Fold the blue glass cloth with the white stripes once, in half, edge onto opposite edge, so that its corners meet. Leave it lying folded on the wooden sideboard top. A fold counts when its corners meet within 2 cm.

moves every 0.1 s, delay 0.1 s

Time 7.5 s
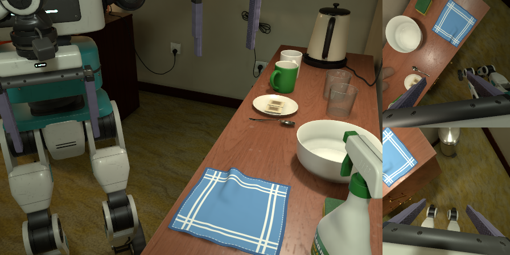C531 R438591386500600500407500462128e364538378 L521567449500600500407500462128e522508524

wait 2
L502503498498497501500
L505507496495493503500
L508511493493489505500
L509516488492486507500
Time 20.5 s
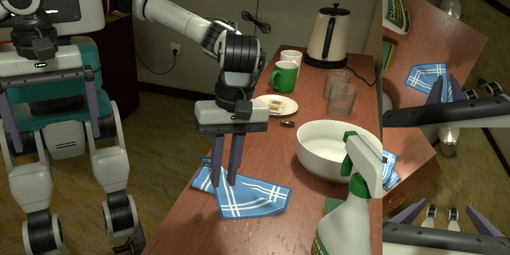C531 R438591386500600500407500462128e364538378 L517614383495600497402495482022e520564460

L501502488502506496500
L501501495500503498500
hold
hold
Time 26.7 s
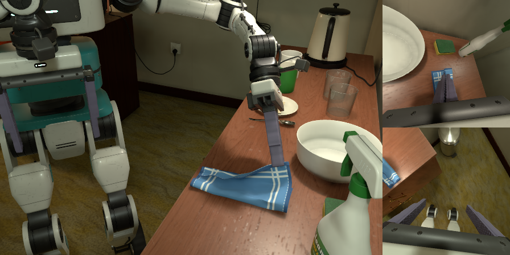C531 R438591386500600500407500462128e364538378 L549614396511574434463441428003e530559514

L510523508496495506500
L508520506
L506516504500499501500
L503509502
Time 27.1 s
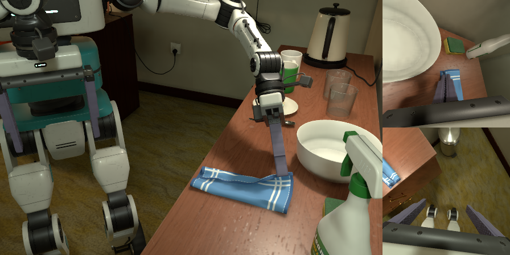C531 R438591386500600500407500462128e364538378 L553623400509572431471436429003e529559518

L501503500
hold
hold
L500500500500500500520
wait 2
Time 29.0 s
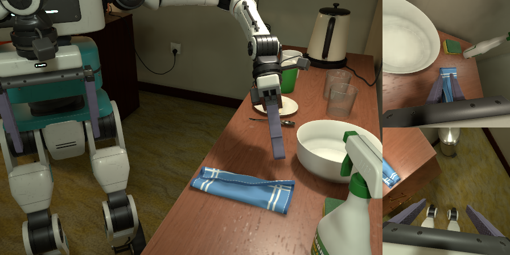C531 R438591386500600500407500462128e364538378 L551614405509572432472436429023e530546523

L483499497510500502500
L477499497514500502500
L474500498515500502500
L473501499516500502500
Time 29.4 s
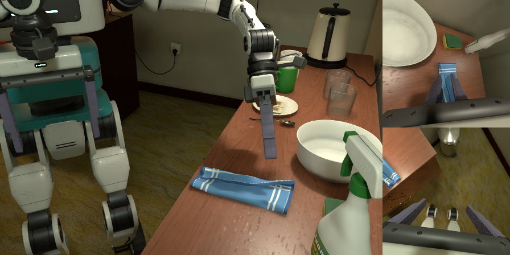C531 R438591386500600500407500462128e364538378 L544613404507581441473445421029e530555518

L472501500517499502500
L472502500517499502500
L471503501517500502500
L472505503517500502500
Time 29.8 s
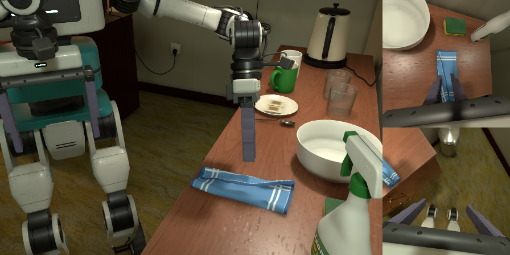C531 R438591386500600500407500462128e364538378 L532614403505593463475465410029e530566502

L473505504517500502500
L474505504516500502500
L476506505515500502500
L478506505511500502500e495499478
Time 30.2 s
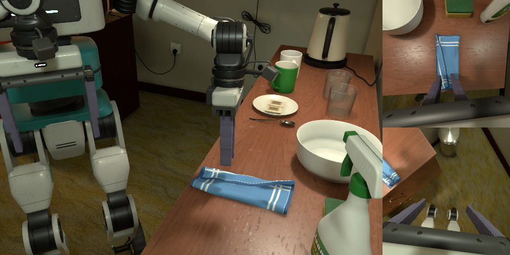C531 R438591386500600500407500462128e364538378 L520616405502599487476488404029e527570485

L482505504507500501500e499494488
L490503503504500500500e500496494
L496501501
hold
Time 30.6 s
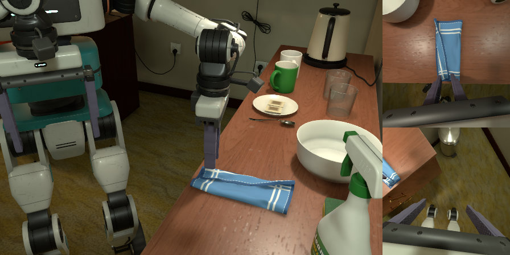C531 R437591386500600500407500462128e364538378 L512618406501600500476500403029e525569478

L500500500
L500501500500500501496
L501508499
L502515499
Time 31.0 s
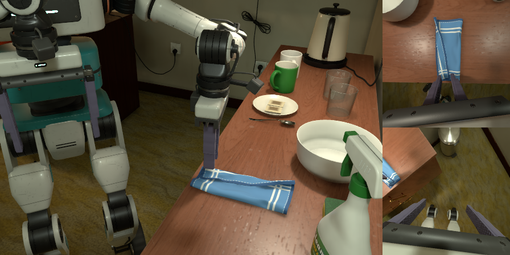C531 R438591386500600500407500462128e364538378 L512618406500600500476500403027e525569478

L502518499
L501518499
L501515499
L501511499
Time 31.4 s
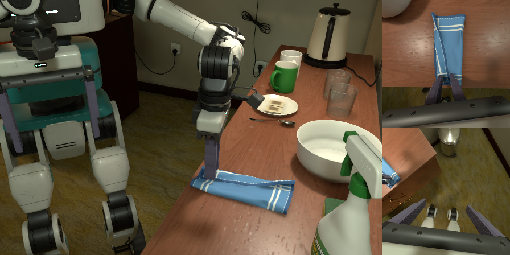C531 R438591386500600500407500462128e364538378 L513626406500600501476500403025e525572479

L500506500
hold
hold
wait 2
L500500501500500500494
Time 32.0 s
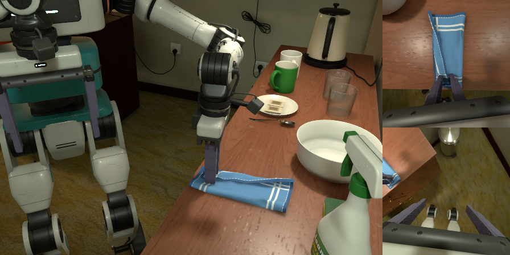C531 R438591386500600500407500462128e364538378 L513628406500600500476500403025e524573479

L501500502
L501500503
L501500503
L501500502500500500494
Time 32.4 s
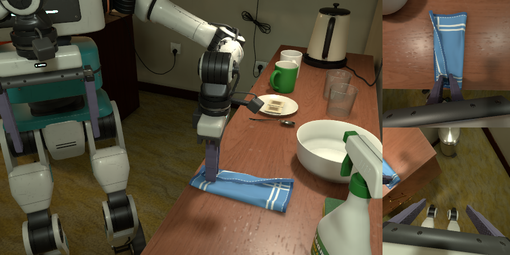C531 R438591386500600500407500462128e364538378 L513628407500600500476500403019e524573480

L501500502
L500500502500500500496
hold
L500500500500500500497
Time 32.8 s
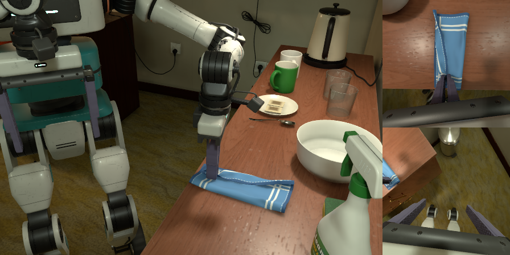C531 R438591386500600500407500462128e364538378 L513628408500600500476500403007e525573481

hold
hold
hold
L501492500500499500497
L502484500500498500500
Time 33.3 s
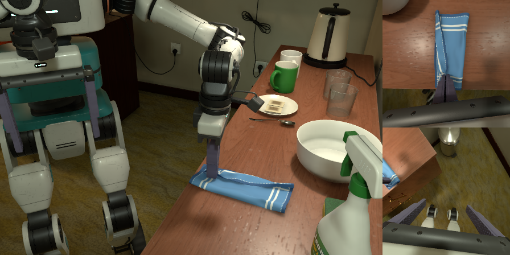C531 R438591386500600500407500462128e364538378 L513628408500600500476500403002e525572481

L503477498500497500500
L504473495500495500504e504485493
L504471488500493500500e504477486
L504473480500491500500e501477480
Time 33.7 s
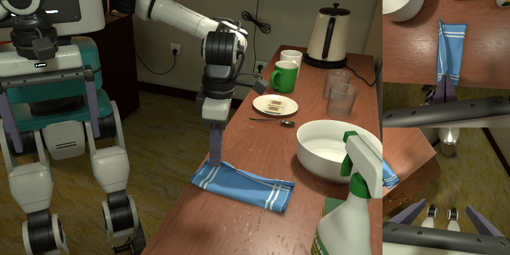C531 R438591386500600500407500462128e364538378 L515617406500600500483500402002e526568479

L503481472500490500500e495484472
L502490467500491500500
L500501467499492499500
L499510470499492499500
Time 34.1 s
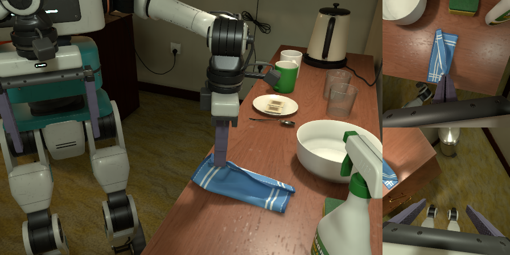C531 R438591386500600500407500462128e364538378 L516610393499600501496501400002e524561467

L498514476499493499500
L498514482499494499500
L499509491
hold
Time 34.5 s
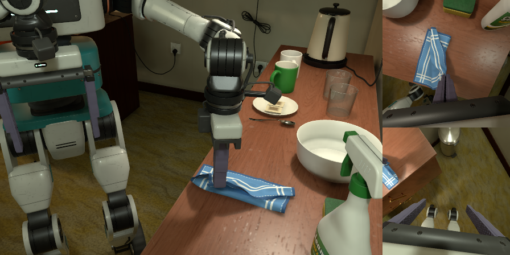C531 R438591386500600500407500462128e364538378 L515616384500600501506500400002e518562458

L500500500
hold
hold
hold
L494504496500502500500
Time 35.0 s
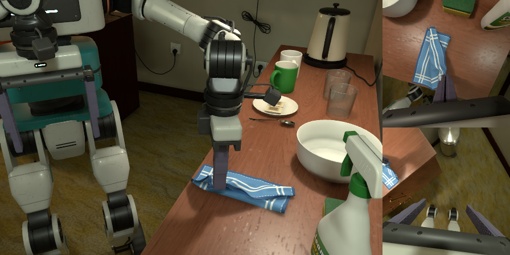C531 R438591386500600500407500462128e364538378 L515616384500600500506500400002e518563458

L488507493500505500500
L486509493500508500500
L487509495500508500500
L492506498500505500500
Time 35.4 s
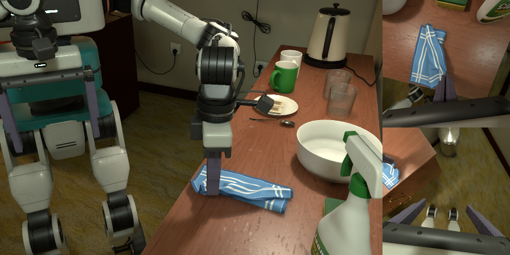C531 R438591386500600500407500462128e364538378 L511618381500600500499500400002e516564455

hold
hold
hold
hold
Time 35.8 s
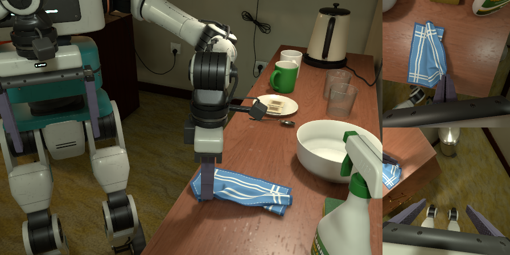C531 R438591386500600500407500462128e364538378 L509620381500600500495500400002e516564455

L501495505498502501500
L503489511495503502500
L505486516492504503500
L505486519490505504500
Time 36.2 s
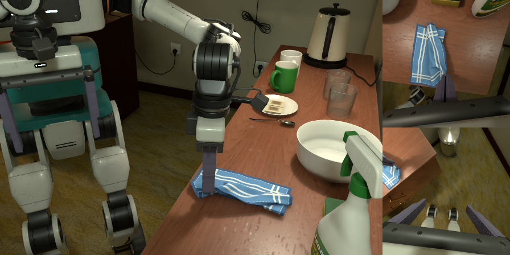C531 R438591386500600500407500462128e364538378 L510617384498600494491494401002e519565459

L506488523489506505500
L506491525487506505500
L505494526486506505500
L504497526487507504500e513490558
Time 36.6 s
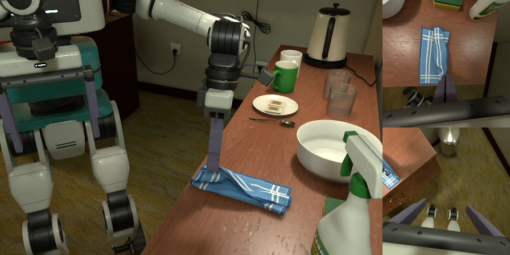C531 R438591386500600500407500462128e364538378 L513612396490596473483472406002e529565486

L503500525487507503500e510482559
L502504524486507503500e505479559
L501509522486507503500e501474555
L501513520487506503500
